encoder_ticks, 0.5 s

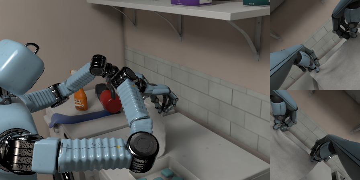R joints 81 38 -39 106 36 -95 56, 636 -8 194, 10 1 -99, 99 12 10, 0, tips 16 78 127, 25 94 128, 7 95 128, -11 91 122, -27 93 106. L joints 64 57 -22 111 47 -85 41, 638 165 190, 10 -1 -99, -99 13 -10, 1, tips 16 -76 126, 25 -93 127, 7 -94 127, -11 -90 122, -27 -93 106. Torso joints 302. Camera 22 -982 695, 43 84 -34, 88 -47 -6
2967,2482,1605,3255,2456,968,2685,0,16,78,127,25,94,128,7,95,128,-11,91,122,-27,93,106,2781,2692,1794,3313,2580,1075,2516,1,16,-76,126,25,-93,127,7,-94,127,-11,-90,122,-27,-93,106,302

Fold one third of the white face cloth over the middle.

2968,2483,1607,3256,2459,965,2684,0,17,86,124,24,90,127,7,92,127,-11,90,122,-27,93,106,2783,2693,1796,3313,2585,1071,2515,0,16,-82,125,24,-91,126,7,-92,127,-11,-91,122,-27,-93,106,302
